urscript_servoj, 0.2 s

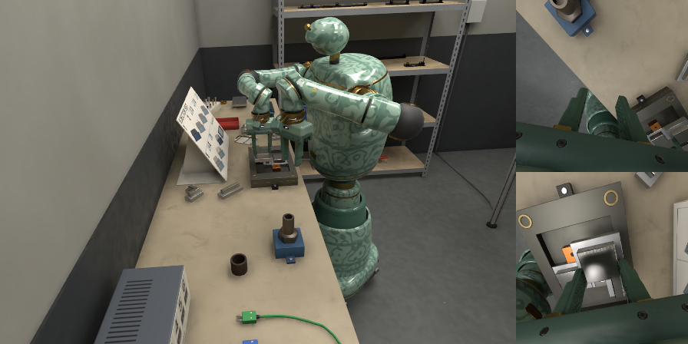R joints 102 -4 -87 87 -125 115 -25, 412 95 107, -1 -1 -100, 98 -21 -1, 45. L joints -33 105 62 115 153 -127 111, 399 386 210, 0 0 -100, 46 -89 0, 40. Torso joints 284. Base. Camera 693 1188 662, -20 -84 -50, -97 25 -4
servoj([1.7831, -0.0661, -1.5125, 1.5223, -2.1844, 2.0024, -0.4350]) # right
rq_move(150) # right
servoj([-0.5695, 1.8275, 1.0782, 1.9989, 2.6735, -2.2210, 1.9339]) # left
rq_move(162) # left
set_torso([0.284])
set_base([0.000, 0.000, 0.0000])

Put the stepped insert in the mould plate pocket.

servoj([1.7566, -0.1202, -1.5322, 1.4649, -2.2006, 1.9638, -0.4333]) # right
rq_move(173) # right
servoj([-0.5702, 1.8283, 1.0786, 2.0011, 2.6729, -2.2187, 1.9348]) # left
set_base([0.000, 0.000, -0.0001])
